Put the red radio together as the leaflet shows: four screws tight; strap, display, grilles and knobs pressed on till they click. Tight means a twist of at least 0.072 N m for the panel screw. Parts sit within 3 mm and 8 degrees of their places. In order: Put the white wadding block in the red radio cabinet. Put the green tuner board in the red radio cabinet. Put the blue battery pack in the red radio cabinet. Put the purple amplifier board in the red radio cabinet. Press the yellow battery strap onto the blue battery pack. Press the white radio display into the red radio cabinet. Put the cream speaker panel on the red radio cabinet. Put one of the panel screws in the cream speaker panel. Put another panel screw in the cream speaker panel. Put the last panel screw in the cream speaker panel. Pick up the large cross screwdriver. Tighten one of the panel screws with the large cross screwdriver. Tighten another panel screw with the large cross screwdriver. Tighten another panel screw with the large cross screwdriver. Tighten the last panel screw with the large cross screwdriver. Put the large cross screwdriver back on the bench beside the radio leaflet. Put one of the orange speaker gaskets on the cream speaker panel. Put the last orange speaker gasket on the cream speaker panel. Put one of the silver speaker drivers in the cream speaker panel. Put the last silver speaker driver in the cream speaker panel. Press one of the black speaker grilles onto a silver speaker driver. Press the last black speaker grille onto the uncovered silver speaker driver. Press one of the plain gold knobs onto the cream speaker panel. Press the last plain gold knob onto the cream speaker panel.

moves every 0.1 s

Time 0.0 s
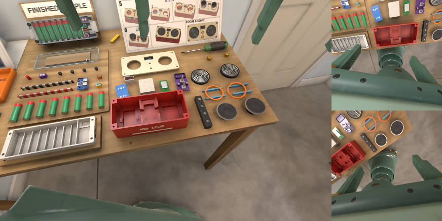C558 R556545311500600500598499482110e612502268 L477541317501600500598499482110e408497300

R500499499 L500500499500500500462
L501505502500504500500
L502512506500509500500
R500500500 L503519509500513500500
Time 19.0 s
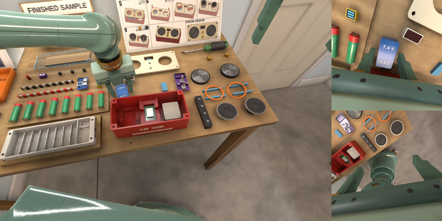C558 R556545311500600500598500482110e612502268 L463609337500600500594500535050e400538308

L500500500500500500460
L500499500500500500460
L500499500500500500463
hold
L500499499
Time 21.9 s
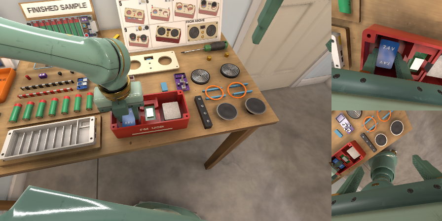C558 R556545311500600500598500482110e612502268 L473607311500600500599500517037e402536310

L500506499
hold
hold
L500500499500500500514
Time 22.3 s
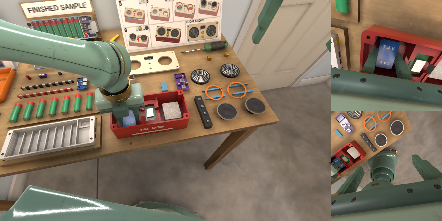C558 R556545311500600499598500482110e612502268 L473608311500600500599500517037e403537310

L500500499500500500506
hold
hold
L499497500
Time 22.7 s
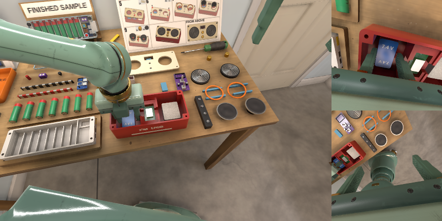C558 R556545311500600499598500482110e612502268 L473608311500600500599500517043e403537310

L499485500
L500472500
L500468500
L500471500
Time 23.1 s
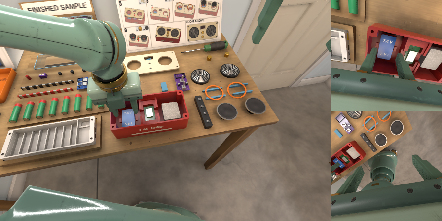C558 R556545311500600499598500482110e612502268 L473597311500600500599499517043e402531309

L500482500
hold
L500499500
hold
L501499501500500500513
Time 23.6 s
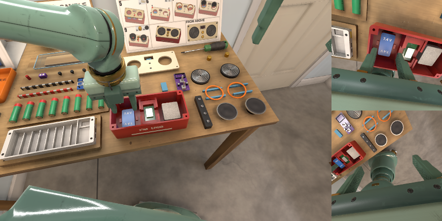C558 R556545311500600499598500482110e612502268 L473594311500600500599500517043e401528309

L508495507
L516491515
L526493524
L534498530
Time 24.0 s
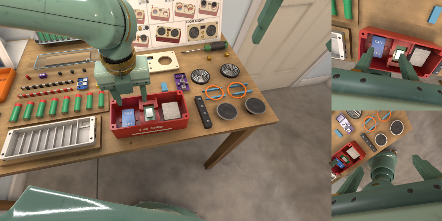C558 R556545311500600500598499482110e612502268 L480591318500600500599500517056e409526312

L538500534501501500500
L538500535501501500500
L538500534
L538500534
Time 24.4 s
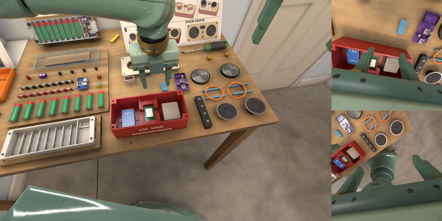C558 R556545311501600500598499482110e612502268 L496591333500600499599500516056e426527318

L538500535501501500500
L537502534
L531512528
L524522522
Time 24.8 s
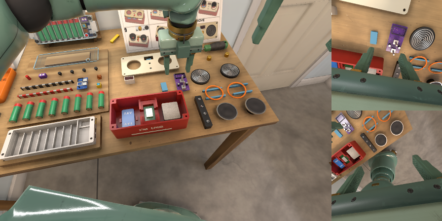C558 R556545311500600500598499482110e612502268 L511593347499600499599501515056e446531320

L514528513
L505526504
L500516500
hold
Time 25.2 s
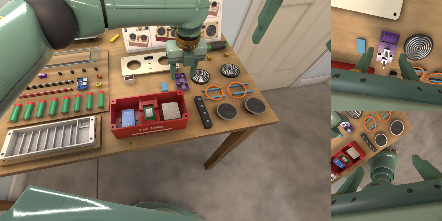C558 R556545311500600499598499482110e612502268 L515603350500600500599501515056e451538319

hold
L500500500
hold
L500501499
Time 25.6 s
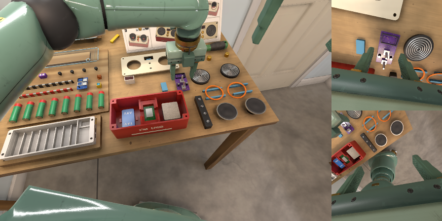C558 R556545311500600499598500482110e612502268 L515604351500600500599500515056e451538319

L500507500500500499500
L500514500
L500516500
L500515500
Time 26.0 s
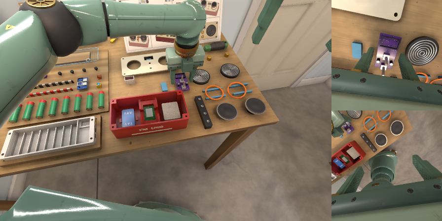C558 R556545311500600499598500482110e612502268 L515610351500600500599500516056e451542319

L500508500
hold
hold
hold
L500500500500500500460
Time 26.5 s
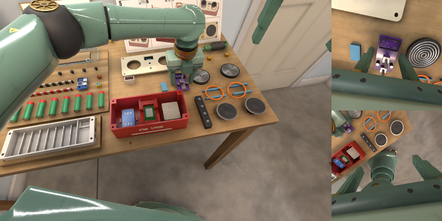C558 R556545311500600500598500482110e612502268 L515611351500600500599500516056e452543319

L500500500500500500460
L500499499500500500460
L500499499500500500490
L500497499500500500490
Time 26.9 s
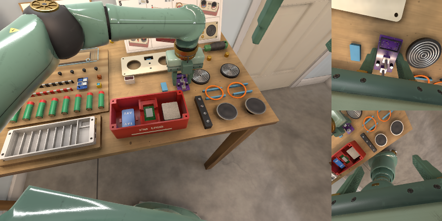C558 R556545311500600499598500482110e612502268 L515611351500600500599500516043e452543319

L500494499500500500490
L499482500
L499467500
L495459494
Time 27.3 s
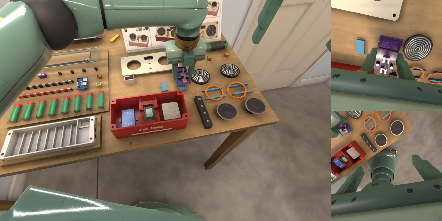C558 R556545311500600499598500482110e612502268 L515601351501600500599499515043e451538319

L488462484
L480472473
L474488464
L470497458
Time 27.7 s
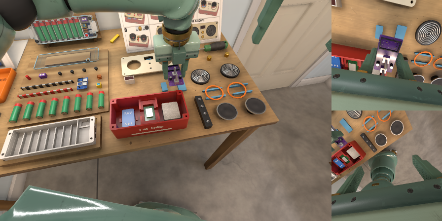C558 R556545311500600499598500482110e612502268 L506591338501600501599499515043e438529320

L469500456
L469500456e465496494
L469500456
L474503462
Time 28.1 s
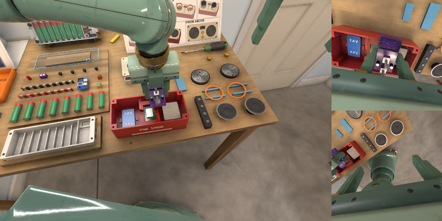C558 R556545311500600500598500482110e612502268 L493592320501600501599499515043e423527317

L481509473499499500500
L489510484
L496506493
hold
